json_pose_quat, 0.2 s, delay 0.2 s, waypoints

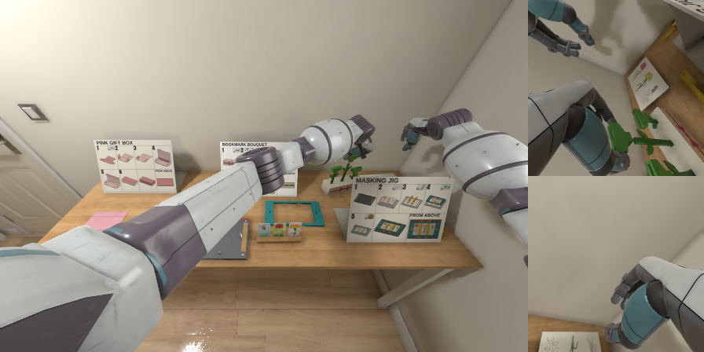R 992 -358 329, 34 -7 -94, 94 -5 34, 36, tips 21 29 153, 30 86 155, 6 86 154. L 953 -159 235, 40 27 -88, -56 83 0, 33, tips 22 -21 153, 22 -92 154, 9 -56 79. Base. Head 19 42. Camera 113 27 752, 71 24 -66, 33 -95 0
{"right": {"position": [0.992, -0.358, 0.329], "rotation": [0.142, 0.716, 0.676, 0.100], "gripper": 0.036, "thumb": [0.021, 0.029, 0.153], "index": [0.030, 0.086, 0.155], "middle": [0.006, 0.086, 0.154]}, "left": {"position": [0.953, -0.159, 0.235], "rotation": [0.236, -0.285, 0.926, 0.071], "gripper": 0.033, "thumb": [0.022, -0.021, 0.153], "index": [0.022, -0.092, 0.154], "middle": [0.009, -0.056, 0.079]}, "base": [0.000, 0.000, 0.000], "head": [0.333, 0.727]}

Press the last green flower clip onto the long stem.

{"right": {"position": [0.992, -0.357, 0.329], "gripper": 0.037, "thumb": [0.021, 0.030, 0.153], "middle": [0.006, 0.085, 0.154]}, "left": {"position": [0.954, -0.159, 0.225], "rotation": [0.235, -0.289, 0.925, 0.072], "gripper": 0.018, "thumb": [0.024, -0.060, 0.143], "index": [0.027, -0.056, 0.143]}, "head": [0.330, 0.726]}
